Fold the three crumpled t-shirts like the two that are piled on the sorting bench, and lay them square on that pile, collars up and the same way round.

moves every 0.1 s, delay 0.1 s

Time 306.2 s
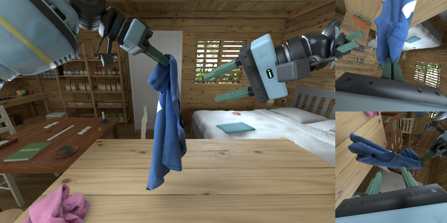C518 R527512332433543561440421490049e614542280 L501496354577550540454500589004e418515285 E500518

R494495504510499485500 L504504504500497500500
R494495505509499485500 L504504504
R494494505509498486500 L504504504501498500500
R495493506510498485500 L504505505500497500500
R495493506510499485503 L504505505500497499500
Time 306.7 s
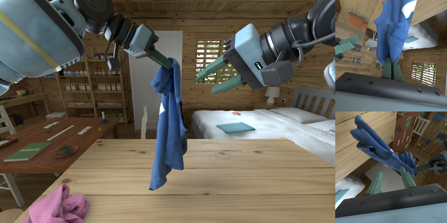C518 R525509335444548567421443475048e608534282 L503499356575550543450500587004e420515285 E500518

R493493506509499485500 L504504505500497499500e502498499
R493493506509499485500 L504504505500497500500
R493493506510498485495 L505503505500497500500
R493493506510498486500 L505503505501497500500
R492494506510499486500 L505505505500497500500
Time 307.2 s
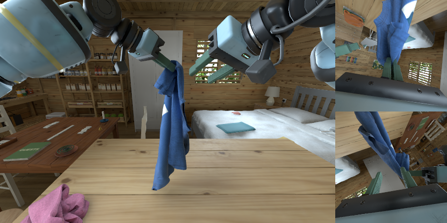C518 R521504338456550575410473465046e602526283 L505500359573550547446500584004e421514285 E500518

R492494506509499486500 L504505504500498500500
R493494505508499488500 L504504504500498500500
R495495504506499491500 L503503503500498500500
R497497503504499493500 L502502502
hold
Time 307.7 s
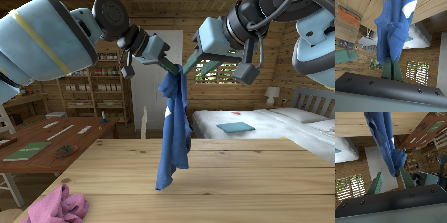C518 R518501341465547581408498461046e597521283 L507503361571550550442500582004e422515286 E500518

R499499500501500499500 L500500501
R500500500
hold
hold
hold
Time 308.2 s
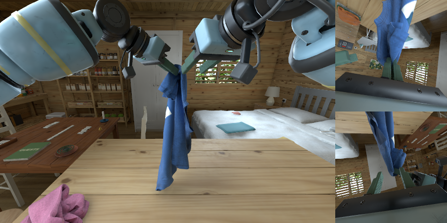C518 R517501341465547581408501461046e597521283 L508503361571550550442500582004e423515286 E500518

hold
hold
hold
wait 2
R499502504
R497504509499500500503
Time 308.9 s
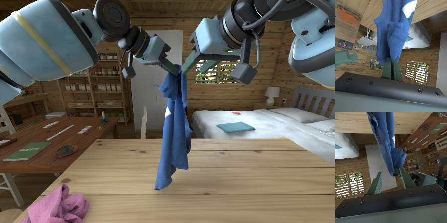C518 R517501341465547581408500461046e597521283 L508503361571550550442500582004e423515286 E500518

R495507514498500499500
R494508516498500499496
R493508517498500499500
R493507518498500499496
R493507518498500499500
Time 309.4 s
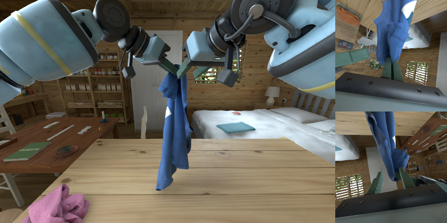C518 R514505350466551579408500461045e592522286 L508503361571550550442500582004e423515286 E500518

R494507518498500499500
R495505515
R496503510499500500500
R498502505
hold
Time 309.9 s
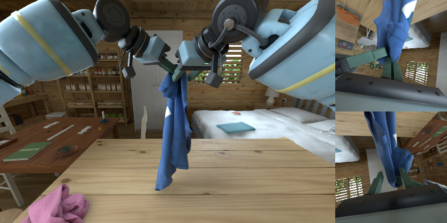C518 R511508357467553578408500460045e587523288 L508503361571550550442500582004e423515286 E500518

hold
hold
R500499500500500500460
R500499500500500500460
R499500500500500500460
R500500500500500500472
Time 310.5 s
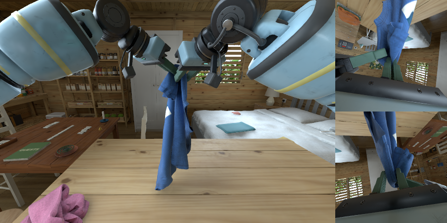C518 R511508357467553578408500460013e587523288 L508503361571550550442500582004e423515286 E500518

hold
hold
hold
hold
hold
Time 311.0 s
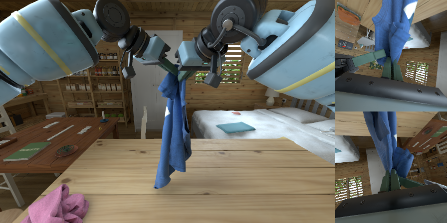C518 R512508357467553578408500460003e587523288 L508503361571550550442500582004e423515286 E500518

hold
hold
hold
hold
hold
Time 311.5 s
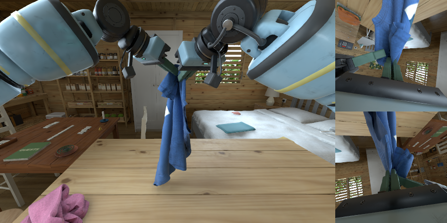C518 R512508357467553578408500460003e587523288 L508503361571550550442500582004e423515286 E500518

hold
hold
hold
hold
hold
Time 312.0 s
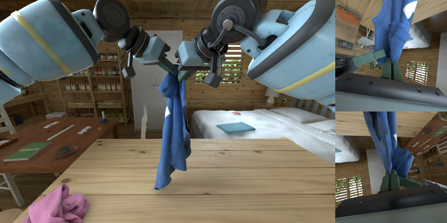C518 R512508357467553578408500460003e587523288 L508503361571550550442500582004e423515286 E500518

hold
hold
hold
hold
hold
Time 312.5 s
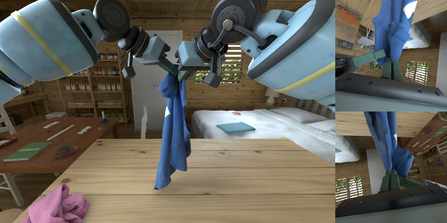C518 R512508357467553578408500460003e587523288 L508503361571550550442500582004e423515286 E500518

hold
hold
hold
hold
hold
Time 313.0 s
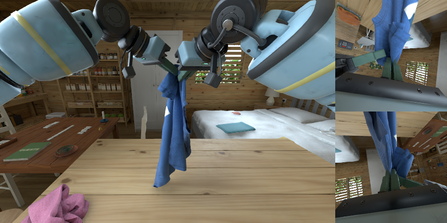C518 R512508357467553578408500460003e587523288 L508503361571550550442500582004e423515286 E500518

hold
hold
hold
L500500500500500500516
hold
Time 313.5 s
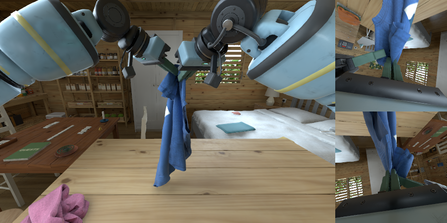C518 R512508357467553578408500460003e587523288 L508503361571550550442500582011e423515286 E500518

hold
hold
hold
hold
L494494496
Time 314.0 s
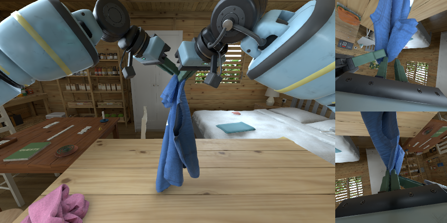C518 R512508357467553578408500460003e587523288 L508503361571550550442500582020e423515286 E500518

L487489492500500500505
L479485487
R500500500500501500500 L475487482500499500509
R502500500500503500500 L475497476501496499500e461497485
R503499500500504500500 L479512472502493498504
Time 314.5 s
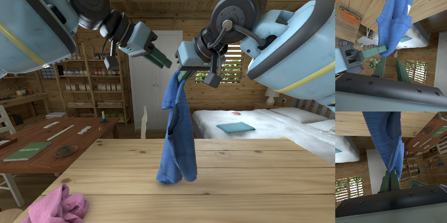C518 R512508357468553578407500462003e587523288 L497498353570549552440500580030e411513281 E500518

R504498500500505500500 L482523471502492497500
R505498501500505500500 L483530472502492498504
R505497501501505500500 L487535476502492498500
R505497501500506500500 L492539480502491498500e473507484
R505497501500508500500 L500542484502490498500
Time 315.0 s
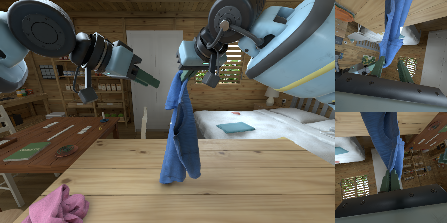C518 R514507358475553581404500471003e586521287 L489514340562543565428499569038e390517271 E500518

R504497501500509500500 L506542487502490498504
R503498501500508500500 L513544489502490498500
R503497501500508500500 L517543491502490498500
R503497501500508500500 L520541493502490498500e520505519
R502496500501507500500 L522539496502490498504
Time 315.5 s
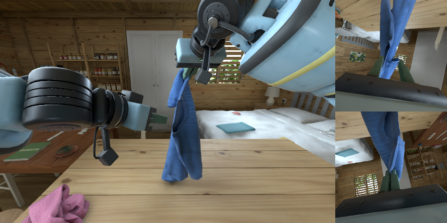C518 R516506358488553584401500486003e583518287 L496538334550538578416499554042e393521276 E500518

R502497500501507500500 L523537497503489498500
R503498501500508500500 L524537499502489498500e538511525
R503497501500508500500 L526533501502489498500
R502498500500508500500 L529532503502489499500
R502497500500507500500 L530527506502490500500
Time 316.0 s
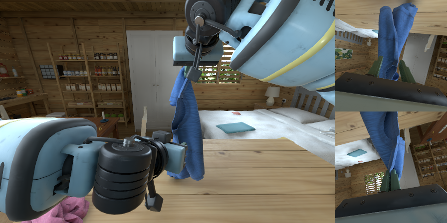C518 R517504358500553585400500500003e578515286 L510556334534533588407500536046e414527289 E500518

R502499500500507500500 L528524508502491500505e547510514
R502499500500505499500 L522518508502493499500
R501500500500504499500 L517512506501495499500
R501500500 L509506504500497500497
L503502502
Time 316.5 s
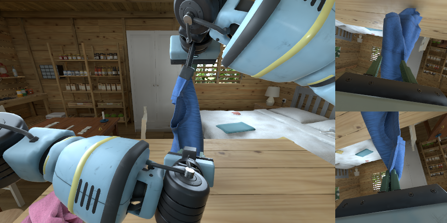C518 R518504358508553585400501508003e575513286 L520565338524531592403500525048e432531294 E500518

hold
hold
hold
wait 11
L497500501502503499500
L493501502504507498500
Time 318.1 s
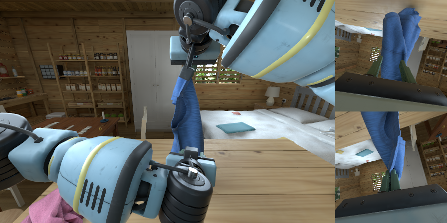C518 R518504358507553585400501508003e576513286 L521565338525531592403500526048e431532294 E500518

L488502504505510497500
L485502506506512496503e463508496
L485501506507514496500
L485502505507514496495
L485504504506513496500
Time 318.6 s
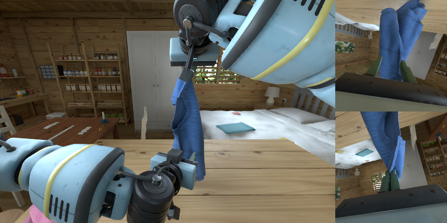C518 R518505359507553585400501508003e576514286 L514567341545519587411502546051e412539292 E500518

R500499500 L485501504506513496496
L486501504507514496500
L486501504507514496500
L487501503506511497500
L489502502504508498500e481513490
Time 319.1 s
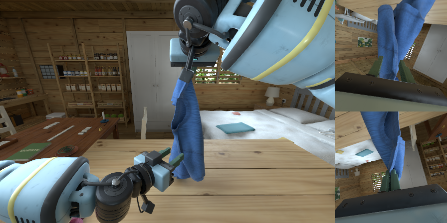C518 R518505359507553585400501508003e576514286 L506567343566505575425501566045e395549286 E500518

L494502501502505499500
L498500501501502499500
L501499500
hold
L501500500500500500503
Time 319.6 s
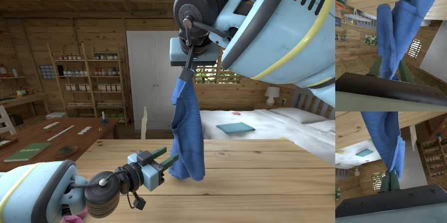C518 R518505359507553585400501508003e576514286 L504567343570502571429500570045e392551284 E500518

L503500503
L506501506500500500497
L509501508
L511501510
L513501511
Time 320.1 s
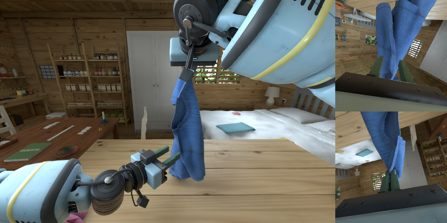C518 R518505359507553585400501508003e576514286 L507568346570502571429500570042e396552286 E500518

L513500511500500500497e514497508
L513500511500500500507
L513500512
L510500511
L507501508
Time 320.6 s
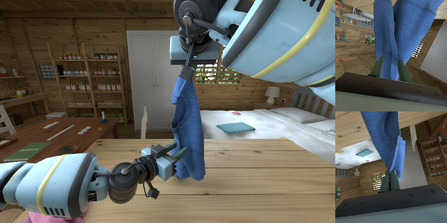C518 R518504358507553585400501508003e576513286 L514567352570502571429500570039e403551290 E500518

L503501505
L501500501500500500503
hold
L499499500500500500496
hold
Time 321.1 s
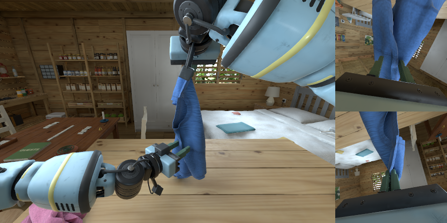C518 R518504358507553585400501508003e576513286 L515567353570502571429500570042e404552291 E500518

L500500500
L500500500500500500462
hold
L500500500
hold
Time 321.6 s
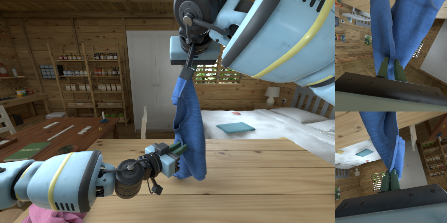C518 R518504358507553585400501508003e576513286 L515567353570502571429500570004e404552291 E500518

hold
hold
hold
hold
hold
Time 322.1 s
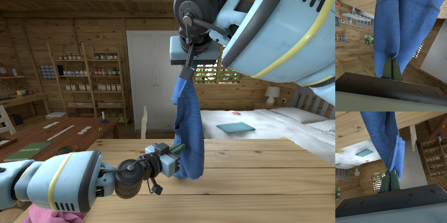C518 R518504358507553585400501508003e576513286 L515567354570502571429500570003e404552291 E500518

hold
hold
hold
hold
hold
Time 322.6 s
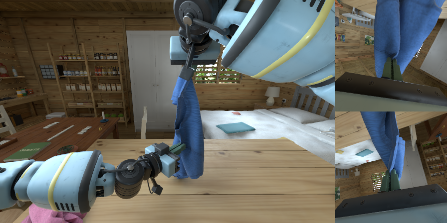C518 R518504358507553585400501508003e576513286 L515567353570502571429500570003e404552291 E500518

hold
hold
hold
Le499507500
Le497520499
Le497530498
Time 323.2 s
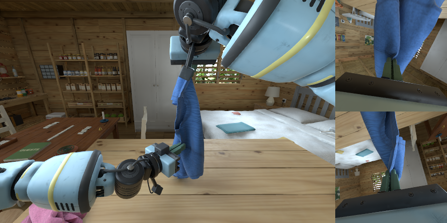C518 R518504358507553585400501508003e575513286 L515567353570502571429500570003e404555290 E500518

L500500500e498533497
Le500534496
Le502534495
Le503533495
Le505533494
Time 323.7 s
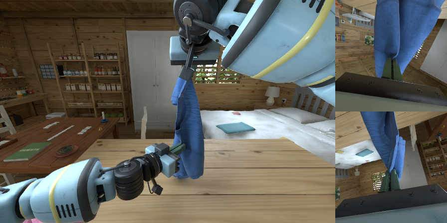C518 R518504359507553585400501508003e576514286 L515568354570502571429500570003e404573288 E500518

Le507533494
Le509532493
Le511532492
Le514531491
L500500500e516532490
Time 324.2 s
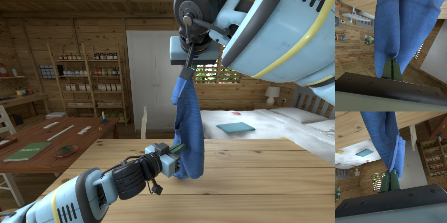C518 R518504358507553585400501508003e576513286 L515567353571502571429500571003e409589284 E500518

Le518532490
Le521531489
Le524530487
R500499500500500501500 L499499500e522525488
R503498501499501504500 L495497501501500503500
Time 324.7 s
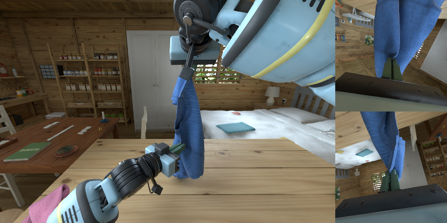C518 R518504358507553585400501508003e576514286 L515567353571502571429500571003e420605279 E500518

R506496502498502507500 L490493502502500506500e492493504
R508494503498504510500 L485489503503501509500
R509494503497505513500 L482488504503502510500
R509494503496505514500 L481486504503502511500
R509496503496505514500 L481485504503502512500
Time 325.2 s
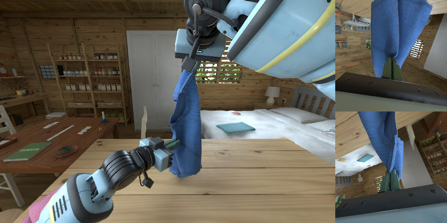C518 R522501360503558582402484514003e577514286 L508562355571508570431487571003e411595282 E500518

R509497502497505514500 L482483504503502512500
R509497502497505515500 L481482504504502512500
R508497503496504515500 L482482503504502512500
R507497503496504514500 L482481503503502511500
R507498503496505514500 L481481503503502511500
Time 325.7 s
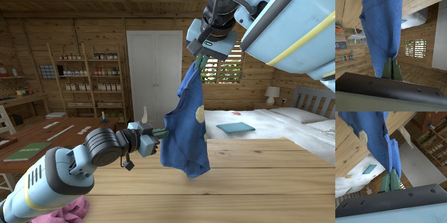C518 R526500361493563577412460525003e579515286 L498553357570519568439468572003e401579285 E500518

R507498504497505514500 L481481503504502512500
R507500504497505514500 L482481504504502512500
R506500502496505514500 L483479505503502512500
R506501502496505514500 L484479505503502512500
R506501502496504515500 L485478505503502511500
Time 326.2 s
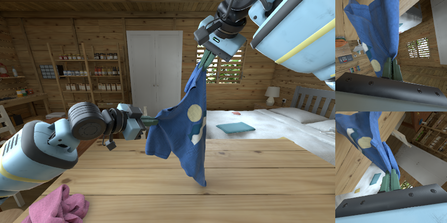C518 R530499363483565574428441536003e582517286 L488542359567530567450451572003e396565286 E500518

R505502502497504515500 L485478506504502511500
R504501502497505514500 L485477506504502512500
R503501503496505514500 L486477505503501512500
R503501503496505514500 L487477504503501512500
R503503503496505514500 L487477505504502512500
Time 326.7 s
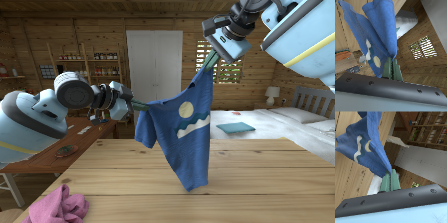C518 R532500364472564571449427546003e586521287 L481530362562540567465438570003e397552287 E500518

R502503503496504514500 L487476505504502511500e503474500
R500503503497504514500 L488476505503502511500
R500503502497505515500 L488475505504501512500
R499502501497505515500 L490474504504502512500
R499504502496505514500 L490475505504502511500
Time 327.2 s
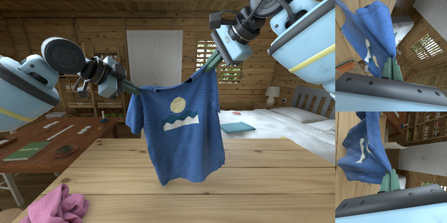C518 R533501365462560570474420555003e589526288 L474516364555548568482427566003e400538287 E500518

R497505503496505514500 L490474506504501511500
R497505503496504514500 L490475505503501511500
R498504501497503511500 L493480503502501509500
R500503501498502508500 L496486502502501507500
L498493501
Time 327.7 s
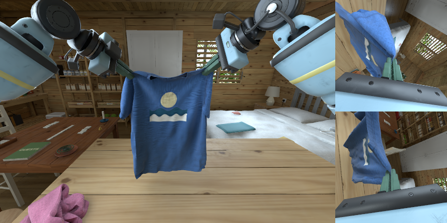C518 R531503366453555569497421561003e591531289 L469504366547554569498422563003e407527286 E500518

R500501500500501501500
hold
hold
hold
hold
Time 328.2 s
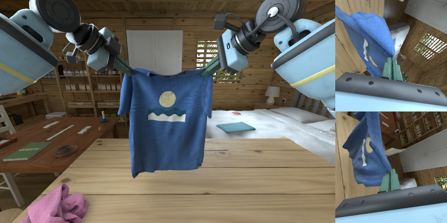C518 R532503366453554570500421561003e591531289 L469503366546555570500421562003e407527286 E500518

hold
hold
hold
hold
hold
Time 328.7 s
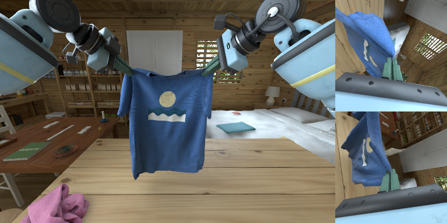C518 R532503366453554570500421561003e591531289 L469503366547555570500421562003e407527286 E500518

hold
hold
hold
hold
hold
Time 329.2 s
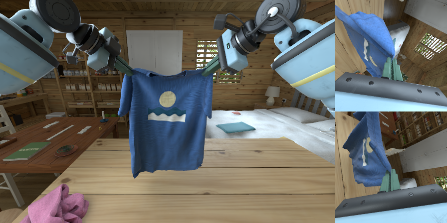C518 R532503366453554570500421561003e591531289 L469503366547555570500421562003e407527286 E500518

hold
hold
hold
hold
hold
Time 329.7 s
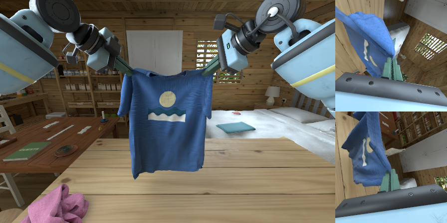C518 R532503366453554570500421561003e591531289 L469503366547555570500421562003e407527286 E500518

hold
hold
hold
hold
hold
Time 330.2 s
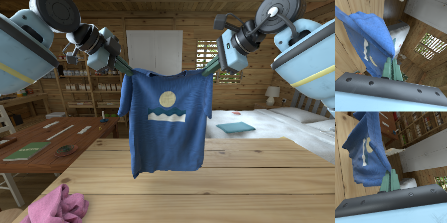C518 R532503366453554570500421561003e591531289 L469503366547555570500421562003e407527286 E500518

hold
R502500507 L501501507501500500500
R504501515502501499500 L502503514502499501500
R506503523504502499500 L503505523503498501500
R508505529504503499500 L504506529505498502500
R510508535505503498500 L505509535506497502500
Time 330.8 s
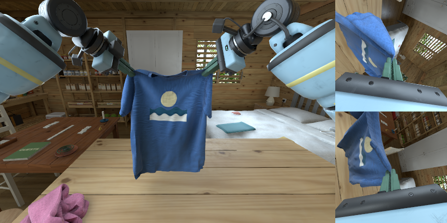C518 R534504373455552572500419559003e588531290 L470504374545553572500420559003e412527288 E500518

R509510538506503498500 L506511538506497502500
R510514539507503498500 L507512539506497502500
R509515538507503498500 L507513539507496502500
R510514537505504498500 L507513538506496502500
R508515537504504498500 L507514535505497502500
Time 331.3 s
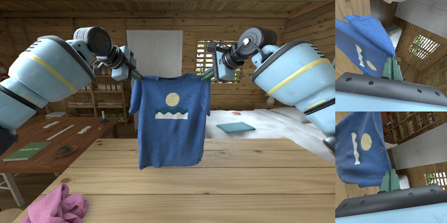C518 R538511394460546579499414550003e580532293 L473511394539547580500414551003e427528292 E500518

R506520531504503498500 L506519529504497501500
R504526522503503499500 L504525521502496501500
R503529506499503499500 L501529505499497501500
R502530490496501500500 L499531489496499501500e468521504
R500532480494500500500e530531500 L498534479494500500500
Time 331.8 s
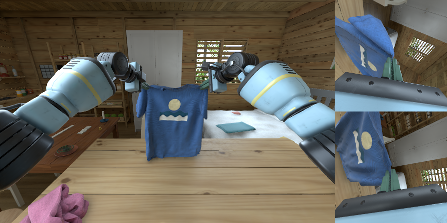C518 R541524404466546582500412548003e580538294 L475524404533546582500413549003e429534294 E500518

R500535476493499500500 L499534475494501500500e464522499
R501540475492499500500 L499538476493501500500
R501533475494499501500 L499530475493501499500
R500538475493499501500 L500536474492501499500
R499536476492499501500 L501536474493501499500
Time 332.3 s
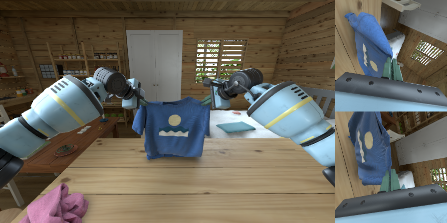C518 R541542391465554576500418558003e595553291 L475541391534555576500419558003e413545293 E500518

R498534477492499501500 L501536474493501499500
R499534477493499501500 L500536474492501499500
R501534474493499500500 L499535474492501500500
R501533472493499500500 L500533475493501500500e484512493
R500532471492499501500 L501531473493501499500
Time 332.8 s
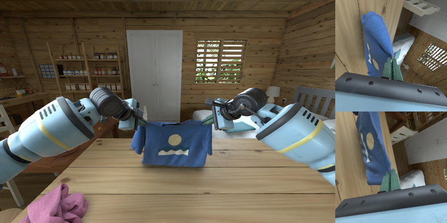C518 R541560378463563568499426568003e605563286 L475561377536563568500427568003e403555290 E500518

R500531472492499501500 L501529471492501499500
R499531471492499501500 L500530469492501499500
R499528469492499501500 L500528469492501499500
R499527468491499502500 L500528467491502498500
R500526467491499502500 L501527466491502498500
